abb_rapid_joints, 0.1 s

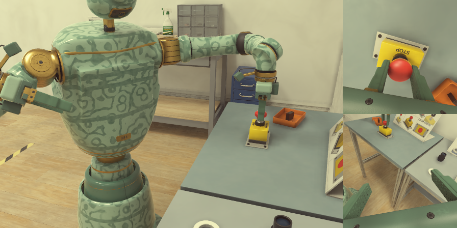R joints 44 58 6 114 -96 105 -87, 452 -266 1099, 24 85 -47, 94 -7 35, 110. L joints 111 68 -94 106 -123 114 -139, 486 366 944, 0 0 -100, -64 77 0, 38. Torso joints 237. Base. Camera 1137 -410 1345, -78 50 -38, 54 84 -2
T_ROB_R: MoveAbsJ [44.3,57.6,5.9,114.5,-95.8,104.7,-86.6], vmax, fine, tool0;
T_ROB_R: g_MoveTo 110.0;
T_ROB_L: MoveAbsJ [111.1,67.9,-93.9,105.9,-123.2,113.7,-139.5], vmax, fine, tool0;
T_ROB_L: g_MoveTo 37.9;
Set_torso [237.4];
Set_base [0.0,0.0,0.0];

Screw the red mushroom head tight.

T_ROB_R: MoveAbsJ [44.2,57.6,5.9,114.5,-95.8,104.8,-86.6], vmax, fine, tool0;
T_ROB_L: MoveAbsJ [113.1,67.5,-96.5,105.6,-122.0,113.0,-164.1], vmax, fine, tool0;
T_ROB_L: g_MoveTo 48.9;
Set_base [-0.1,0.0,0.0];
